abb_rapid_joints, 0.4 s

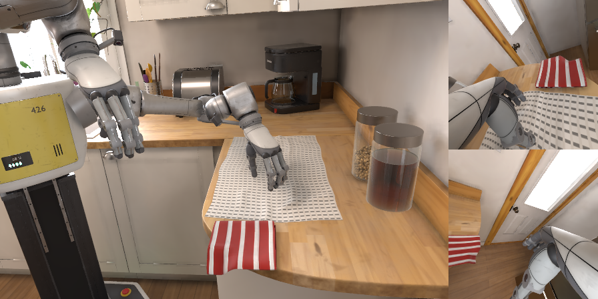R joints 111 31 -65 81 -104 95 -108, 593 98 308, 0 0 -100, 100 0 0, 104, tips 9 -10 133, 25 112 135, 7 113 135, -11 113 131. L joints 11 73 -1 123 62 -74 30, 563 471 72, 1 1 -100, -100 10 -1, 69, tips 12 -8 134, 25 -94 136, 6 -94 135, -11 -95 131. Torso joints 691. Camera 1133 -75 492, -74 55 -38, 62 78 -7
T_ROB_R: MoveAbsJ [111.1,30.7,-65.2,80.9,-104.0,94.7,-107.6], vmax, fine, tool0;
T_ROB_R: g_MoveTo 103.7;
T_ROB_R: Set_thumb [8.8,-9.9,133.1];
T_ROB_R: Set_index [24.9,112.2,134.9];
T_ROB_R: Set_middle [6.5,112.7,135.4];
T_ROB_R: Set_ring [-11.4,113.1,131.4];
T_ROB_L: MoveAbsJ [10.6,73.2,-0.8,122.7,61.9,-74.4,30.4], vmax, fine, tool0;
T_ROB_L: g_MoveTo 69.2;
T_ROB_L: Set_thumb [11.7,-8.4,134.1];
T_ROB_L: Set_index [25.0,-93.7,135.6];
T_ROB_L: Set_middle [6.4,-93.8,135.3];
T_ROB_L: Set_ring [-11.3,-94.5,131.2];
Set_torso [691.4];

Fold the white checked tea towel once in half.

T_ROB_R: MoveAbsJ [111.0,30.7,-65.2,80.9,-104.1,94.6,-107.7], vmax, fine, tool0;
T_ROB_L: MoveAbsJ [-11.4,73.8,23.8,128.3,70.6,-74.5,22.8], vmax, fine, tool0;
T_ROB_L: g_MoveTo 71.3;
T_ROB_L: Set_thumb [11.2,-7.1,134.0];
T_ROB_L: Set_index [24.8,-94.4,135.9];
T_ROB_L: Set_middle [6.4,-95.0,135.3];
T_ROB_L: Set_ring [-11.3,-95.7,131.1];
